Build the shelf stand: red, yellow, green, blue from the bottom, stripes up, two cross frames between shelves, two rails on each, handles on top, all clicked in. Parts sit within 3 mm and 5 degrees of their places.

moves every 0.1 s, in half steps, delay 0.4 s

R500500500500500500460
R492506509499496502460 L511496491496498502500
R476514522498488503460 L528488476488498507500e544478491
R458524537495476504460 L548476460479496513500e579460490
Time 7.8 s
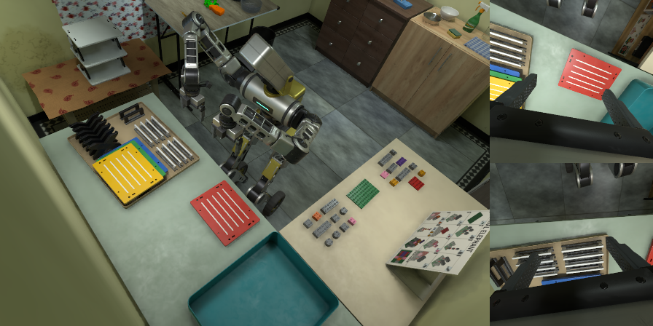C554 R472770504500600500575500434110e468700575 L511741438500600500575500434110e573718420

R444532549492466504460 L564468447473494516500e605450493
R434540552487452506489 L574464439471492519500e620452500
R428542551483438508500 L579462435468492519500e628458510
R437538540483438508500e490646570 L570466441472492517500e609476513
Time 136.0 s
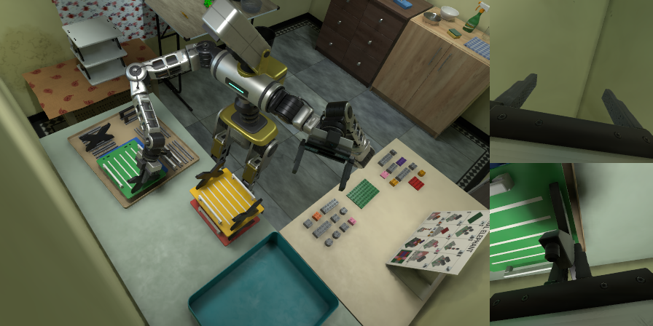C554 R425797425470591470570500429012e417720504 L564656347466517408594500465110e626704409

R498500499
R500484500
R500464500
R500438500
R498418503
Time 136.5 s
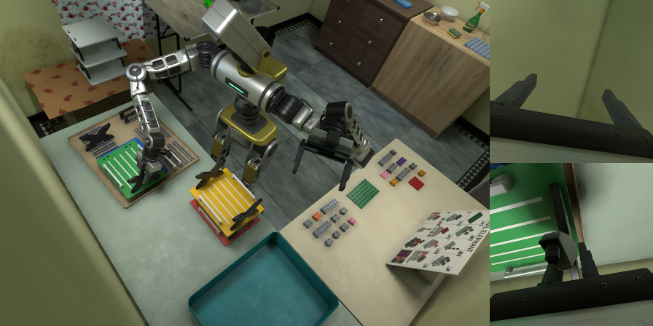C554 R425797425470591470570500429020e417720504 L564656347466517408594500465110e626703409

R483416518503500499500e486454524
R466426537504500498500e482454546
R450456558506500494500e480466566
R438488572507500493500
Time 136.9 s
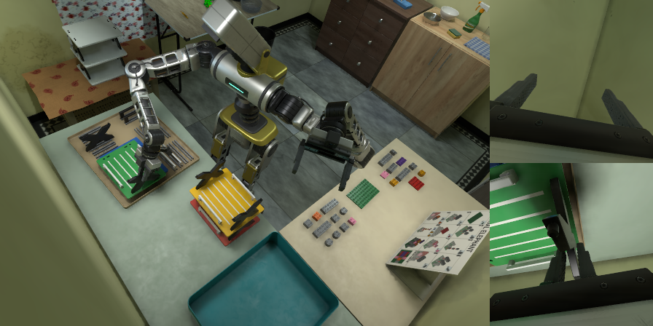C554 R425790425470591470570500429020e416717505 L564656347466517408594500465110e625703409

R435508577509500489500
R434514578511500488500
R434514578512500489500
R434516578513500487500
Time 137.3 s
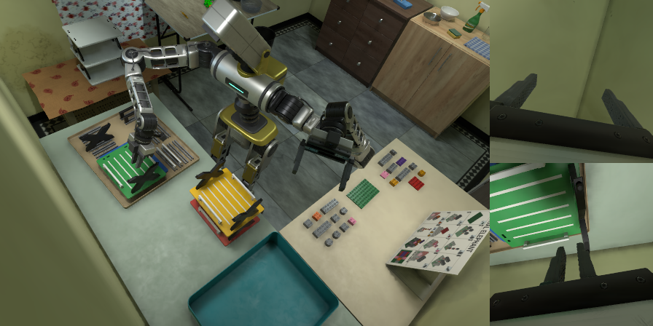C554 R419775432472592472570500429020e413708514 L564656347466517408594500465110e626704409

R434516578514500486500
R434514581517500485500e502494540
R435514579516500487500
R435512577513500487500
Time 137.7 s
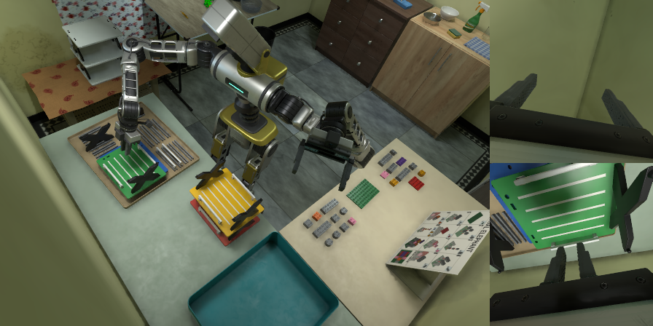C554 R405777449479595479570500429020e411708530 L564656347466517408594500465110e626703409

R434514578513500487500
R434512578511500491500
R437512573508500491500
R443512568506500494500
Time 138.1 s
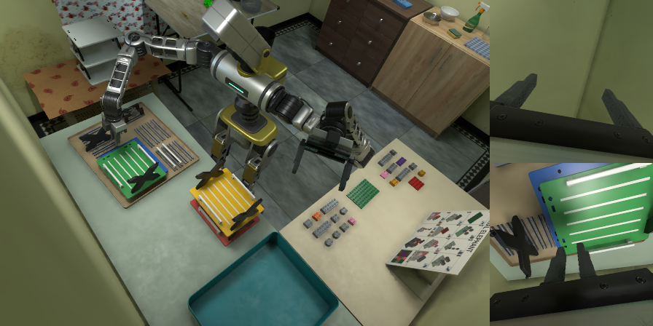C554 R390780465489599490570500429020e411708540 L564656347466517408594500465110e626703409

R453510553505500496500
R465506539504500498500
R481504521e500494500
hold
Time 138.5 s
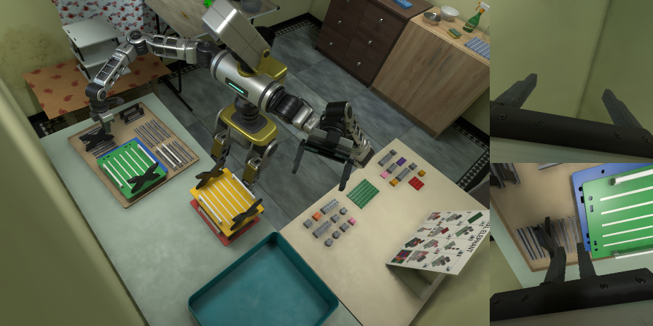C554 R375783484499600498570499429020e412710545 L564656347466517408594500465110e626703409

hold
hold
R494514494
R487532487
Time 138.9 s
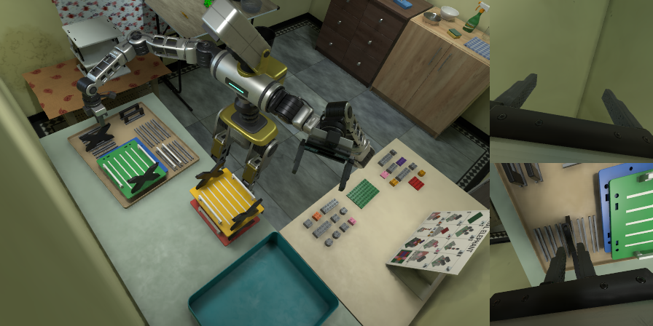C554 R369784491500600500570500429020e412710545 L564656347466517408594500465110e626703409

R482548483500502500500
R481554482
R484552484
R488546485
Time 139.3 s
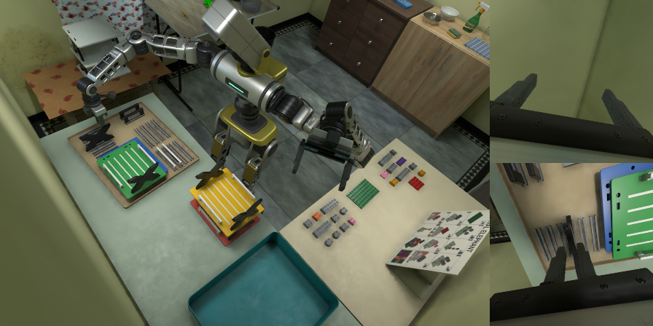C554 R368785490500600500570500429020e412710544 L564656348466517408594500465110e626703409

R489544488
R489544491
R491538492
R493530493
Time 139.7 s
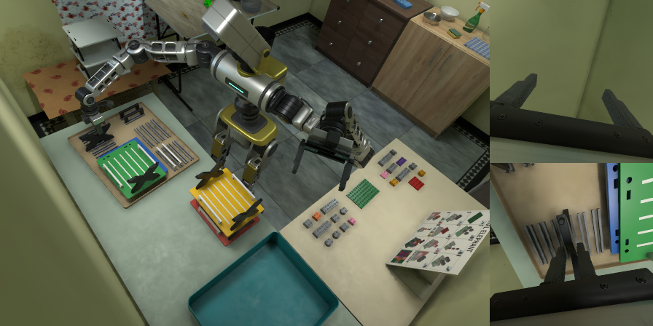C554 R365796487500600500570500428020e412716536 L564656347466517408594500465110e626703409

R496516495
R498506499
hold
R502500501500500500480
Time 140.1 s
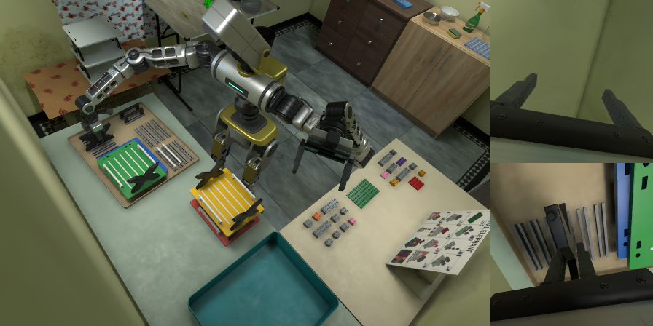C554 R363805485500600500570500428020e412721528 L564656347466517408594500465110e626703409

hold
R500500500
hold
hold
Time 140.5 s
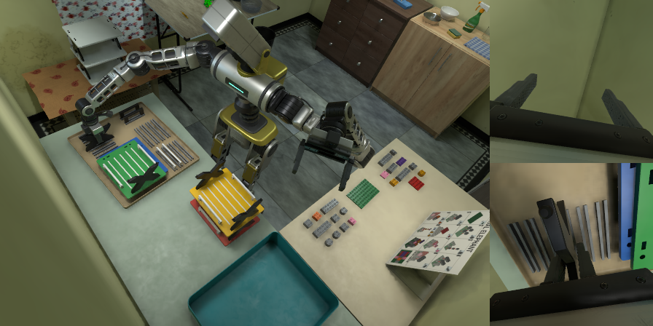C554 R362807484500600500570500428020e413723526 L564656347466517408594500465110e626703409

hold
R500478500
R500454500
R500430500e491460525
R504418498e491454525
R522416486e494454527
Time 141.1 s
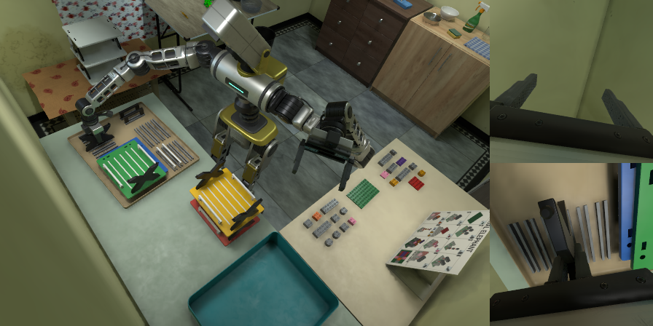C554 R362807484500600500570500428012e413723527 L564656347466517408594500465110e626703409

R541426474
R562456462
R575488452
R579508449
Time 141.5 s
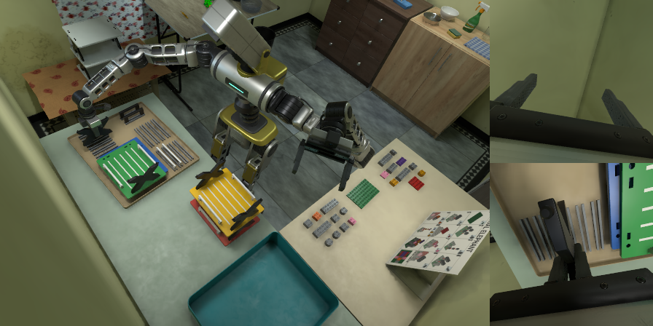C554 R362794484499600500570500428012e411715532 L564656347466517408594500465110e625704409

R574516453
R554522466
R533524479e498504482
R516518491
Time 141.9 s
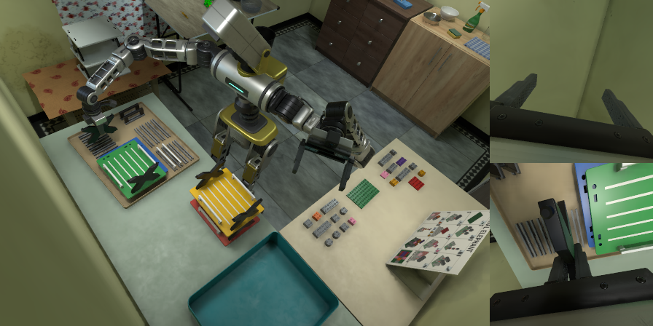C554 R374784476499600500570500428012e411710536 L564656347466517408594500465110e626703409

R505506496500500500500
hold
hold
R499510502
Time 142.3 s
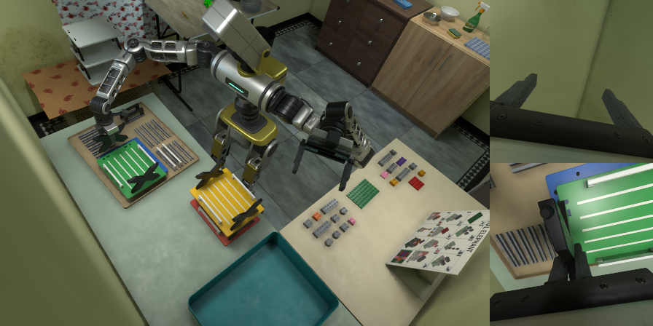C554 R386788469500600500570500428012e411711533 L564656347466517408594500465110e625704409

R499522502
R500528500
R501526498
R500522500
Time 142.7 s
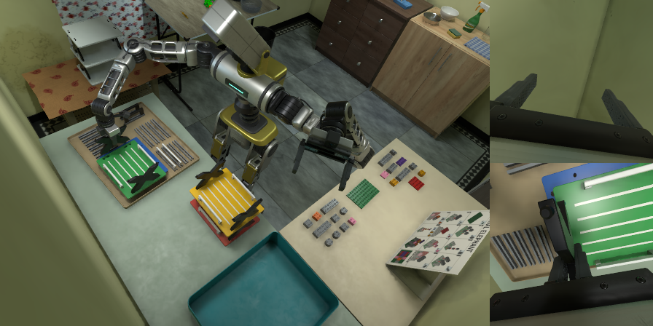C554 R387789468500600500570500428012e411711533 L564656347466517408594500465110e625704409

R497518501
R500514500
R500510500
R500510500
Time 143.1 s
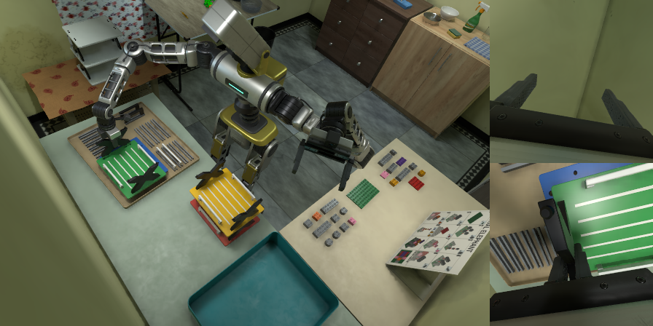C554 R387794468500600500570500428012e411714531 L564656347466517408594500465110e625704409

R500510500
R500510500
R500510500
hold
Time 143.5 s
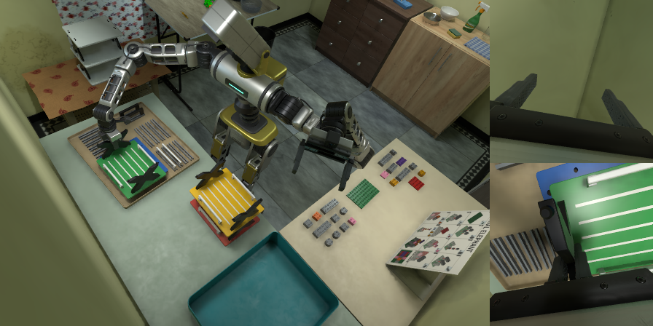C554 R387798469500600500570500428012e411715531 L564656347466517408594500465110e625704409

hold
hold
R500490500
R500470500
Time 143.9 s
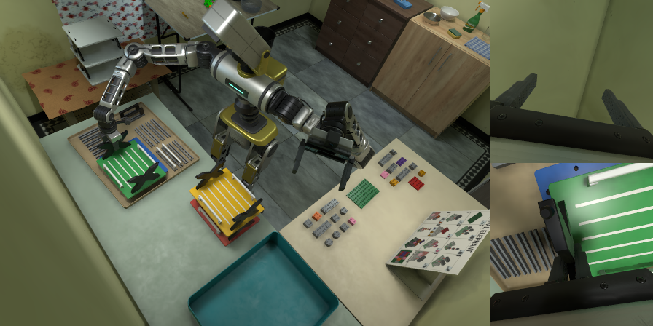C554 R387799468500600500570500428012e411716530 L564656347466517408594500465110e625704409

R501444498
R501424498e497464515
R500406500
R501396498
R507394497
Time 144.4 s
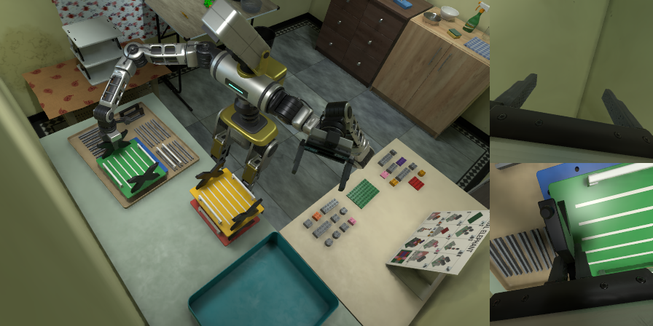C554 R387797469499600501570501428012e411715531 L564656347466517408594500465110e625704409

R513394494
R529400488
R545408482498502499500e501466498
R565424474e503464492
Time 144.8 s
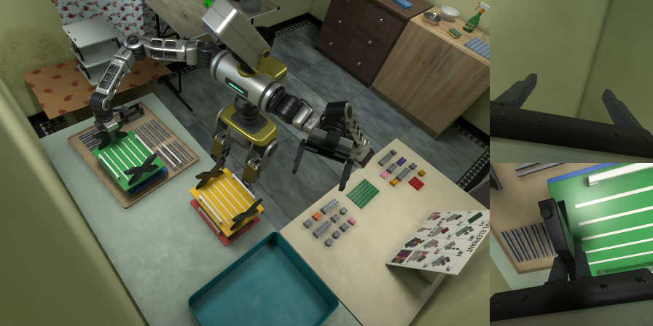C554 R387779469499600501570501429012e411707534 L564656347466517408594500465110e626703409

R579440468499502497500
R588458465499502497500
R596468460
R599478463
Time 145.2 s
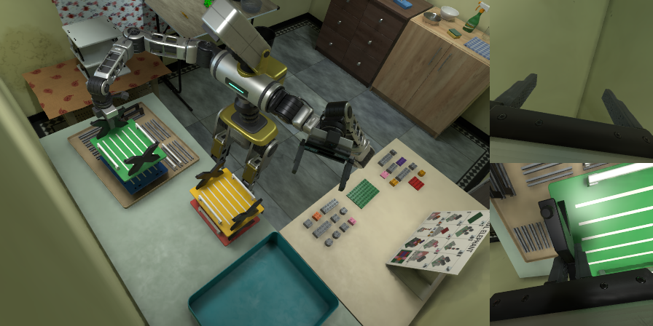C554 R392757466499600501569501428012e411700536 L564656347466517408594500465110e626703409

R598478462
R596480460498502496500e506482451
R599480460e509478446
R599480460498502499500e514478440
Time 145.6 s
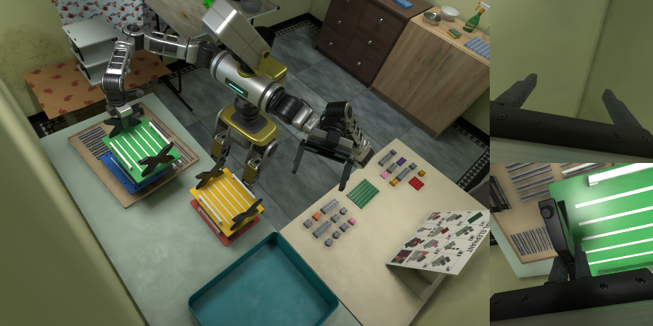C554 R411748459499600501568502427012e412695531 L564656347466517408594500465110e625704409

R598478462e518480437
R598478462e522482435
R598478462498502496500e527480434
R598480462e533478433
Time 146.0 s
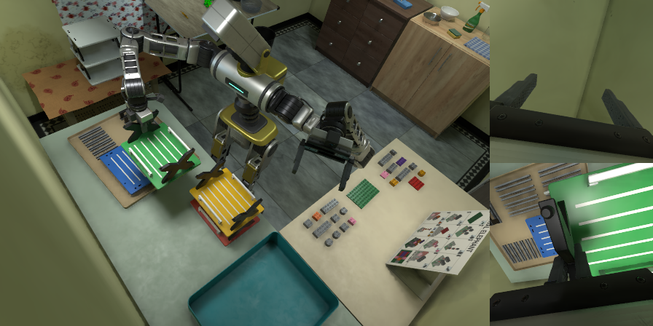C554 R432744451499600501567501426012e413691520 L564656347466517408594500465110e626703409

R596478460
R598478462497500498500
R598478462497502498500
R598480462
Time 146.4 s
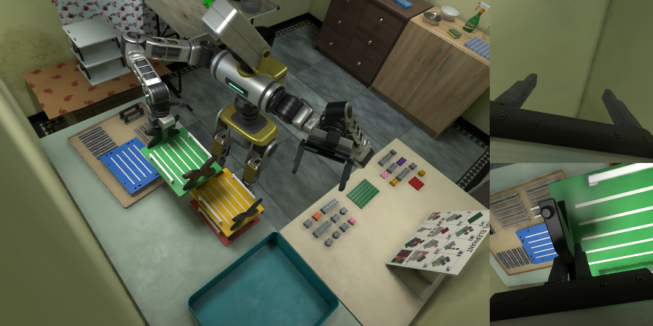C554 R452739443499600501566502425012e418687505 L564656347466517408594500465110e625703409

R596482460
R593490461498502499500e562486443
R587504467e563488448
R562528476
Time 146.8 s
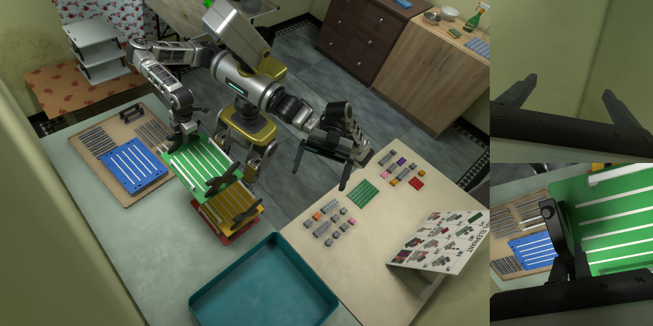C554 R473735435499600501565501424012e428683490 L564656347466517408594500465110e625703409

R533544486
R512542493
R504530498
R502516501
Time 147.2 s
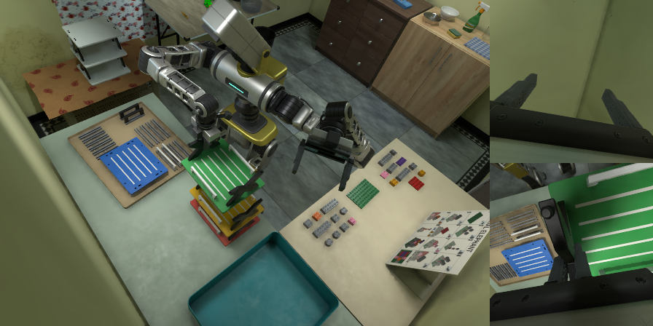C554 R493734427499600502564502423012e442680476 L564656347466517408594500465110e625703409

hold
R500498500497500498500
hold
hold
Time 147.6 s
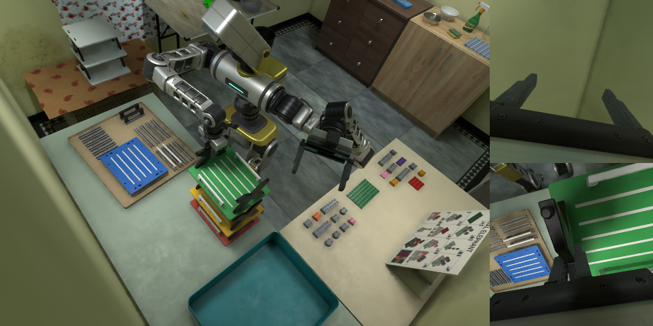C554 R498742425499600501564502423012e445683473 L564656347466517408594500465110e625703409

R499510497497500498500
R499520497
R501526498
R503526499
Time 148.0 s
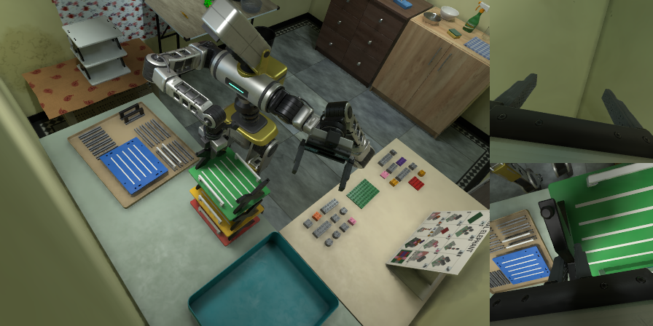C554 R498743425499600501564501424012e444684473 L564656347466517408594500465110e626703409

R503522499
R501516498
R500512500
R500508500
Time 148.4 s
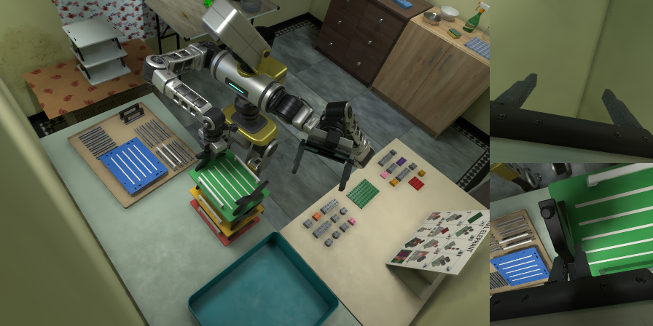C554 R498747425499600500564500423012e444686472 L564656347466517408594500465110e626703409

R500506500
R501506498
R500508500
R500508500
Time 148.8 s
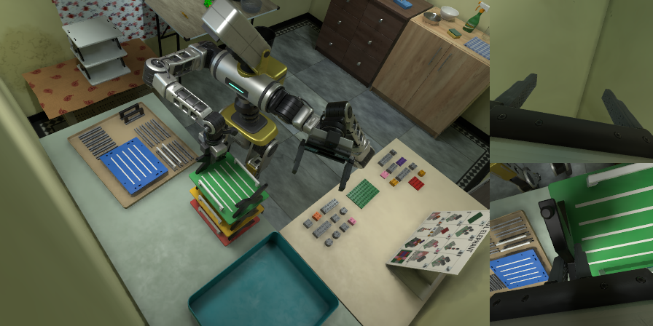C554 R498751425499600500564500424012e444688472 L564656347466517408594500465110e626703409

R500506500
R500506500
hold
hold
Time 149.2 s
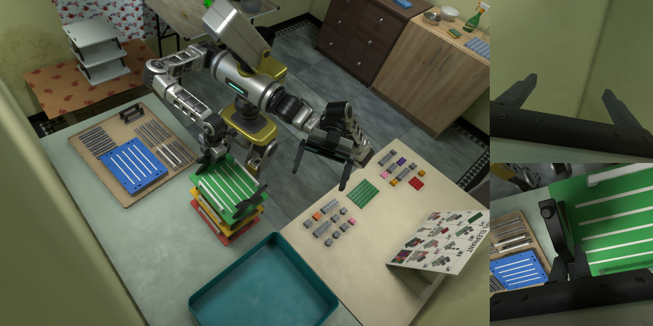C554 R498753425500600500565500424012e444689471 L564656347466517408594500465110e626703409

R500504500502500501514
R500504500502500501512
hold
hold
